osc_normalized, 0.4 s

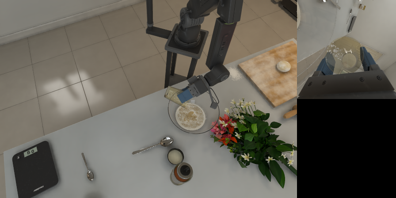R 357 75 191, 67 -65 -37, 57 13 81, 67. Camera 748 107 900, -42 -20 -89, -37 93 -3

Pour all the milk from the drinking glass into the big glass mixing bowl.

[0.136, -0.028, -0.032, 0.398, -0.018, -0.175, -0.24]
